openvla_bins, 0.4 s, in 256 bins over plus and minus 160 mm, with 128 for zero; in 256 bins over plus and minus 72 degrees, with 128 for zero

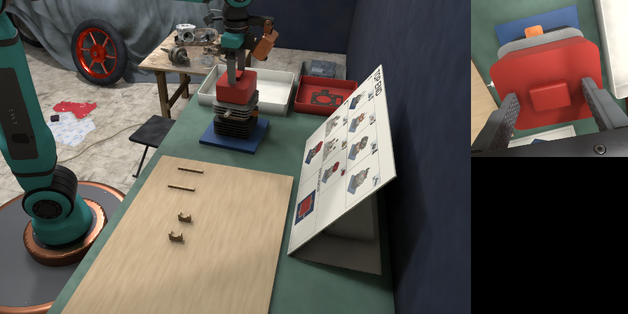R 3 -231 1017, 0 77 63, 32 -60 73, 70. Camera 1442, 0 -77 -63

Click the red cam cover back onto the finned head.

128 117 119 128 128 128 162
